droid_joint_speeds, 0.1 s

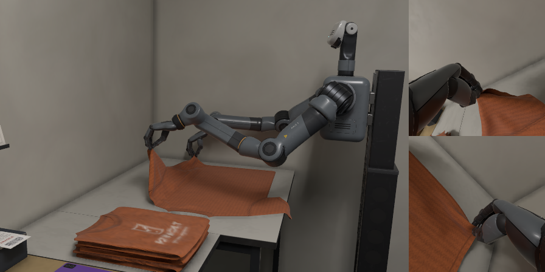R joints 48 17 -16 50 26 -57 3, 763 -216 62, -2 -1 -100, 98 20 -2, 0, tips 17 44 121, 25 58 124, 6 61 125, -13 53 121. L joints 37 21 -13 79 -5 -61 39, 766 284 204, 34 10 -93, -90 -26 -36, 0, tips 16 -49 119, 24 -55 124, 6 -55 124, -13 -51 121. Torso joints 686. Base. Camera 57 1738 550, 31 -93 -18, -95 -32 3

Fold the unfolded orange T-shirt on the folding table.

[0.08, -0.06, -0.03, -0.23, -0.10, 0.14, 0.16, 1.00, 0.000, 0.000, 0.000, 0.000, 0.000, 0.000, 0.000, 0.000, 0.000, 0.000, 0.000, 0.000, 0.32, -0.07, -0.08, -0.74, -0.17, 0.37, 0.21, 1.00, 0.000, 0.000, 0.000, 0.000, 0.000, 0.000, 0.000, 0.000, 0.000, 0.000, 0.000, 0.000, 0.000, 0.000, 0.000, 0.00]
